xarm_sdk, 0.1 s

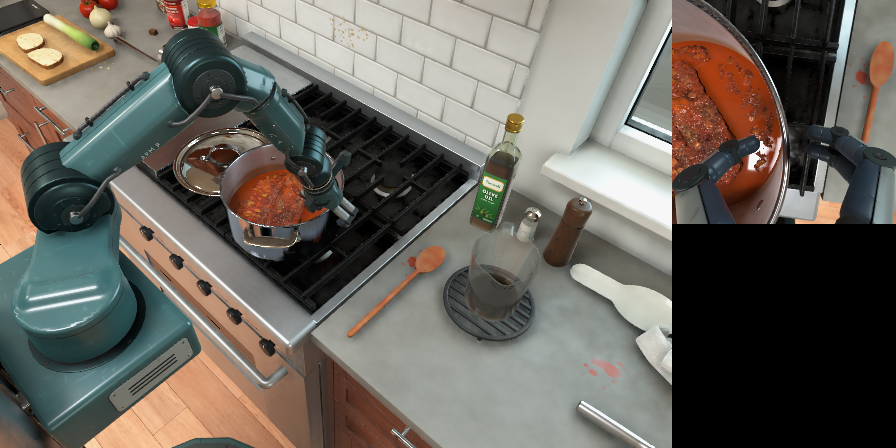R 538 27 127, 32 6 -95, 18 -98 0, 42, tips 0 -29 109, 10 27 109, -10 27 109. Camera 20 -489 900, 48 47 -74, 69 -72 0
arm.set_servo_cartesian([538.2, 27.1, 126.5, -179.9, -18.7, 10.2])
arm.set_gripper_position(337)
arm.move_thumb(0.0, -29.3, 109.4)
arm.move_index(9.7, 27.0, 109.4)
arm.move_middle(-9.7, 27.2, 109.4)

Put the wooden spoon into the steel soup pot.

arm.set_servo_cartesian([538.5, 27.2, 127.2, -179.9, -18.8, 10.2])
arm.set_gripper_position(371)
arm.move_thumb(0.0, -34.0, 112.4)
arm.move_index(9.7, 26.4, 109.4)
arm.move_middle(-9.7, 26.6, 109.4)
